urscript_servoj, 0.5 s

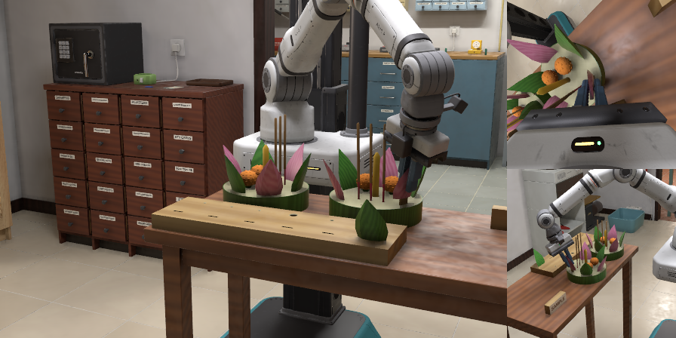R joints -44 49 74 6 78 -108, 460 417 85, -32 -18 -93, 46 83 -32, 10. Torso joints 455. Base. Camera 1622 672 388, -87 -43 -23, -44 90 -1
servoj([-0.7687, 0.8475, 1.2966, 0.0968, 1.3620, -1.8780])
rq_move(232)
set_torso([0.455])
set_base([0.000, 0.000, 0.0000])

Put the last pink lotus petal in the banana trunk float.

servoj([-0.7686, 0.8646, 1.3018, 0.0972, 1.3391, -1.8803])
rq_move(237)
